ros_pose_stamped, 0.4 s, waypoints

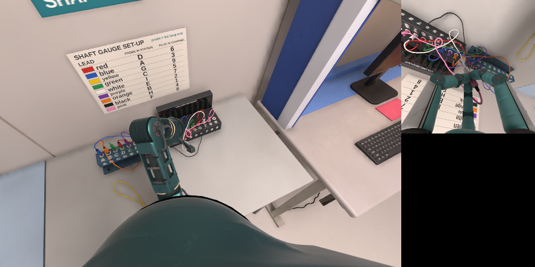R 508 34 1092, 43 16 -89, -22 97 6, 5, tips 0 -5 146, 12 7 151, -12 7 151. Base. Camera 99 -14 1689, 55 -11 -83, -20 -98 0
pose: {position: {x: 0.5077, y: 0.0340, z: 1.0915}, orientation: {x: -0.101, y: 0.967, z: 0.057, w: 0.227}}
gripper: {position: 0.0048}
thumb: {thumb_x: 0.0000, thumb_y: -0.0046, thumb_z: 0.1460}
index: {index_x: 0.0118, index_y: 0.0068, index_z: 0.1508}
middle: {middle_x: -0.0120, middle_y: 0.0070, middle_z: 0.1506}
base: {forward: 0.0000, left: 0.0000, turn_left: 0.000}

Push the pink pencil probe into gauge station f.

pose: {position: {x: 0.5475, y: 0.1193, z: 1.0950}, orientation: {x: -0.072, y: 0.953, z: 0.205, w: 0.211}}
gripper: {position: 0.0000}
thumb: {thumb_x: 0.0000, thumb_y: -0.0041, thumb_z: 0.1461}
index: {index_x: -0.0019, index_y: -0.0014, index_z: 0.1422}
middle: {middle_x: 0.0014, middle_y: -0.0012, middle_z: 0.1426}
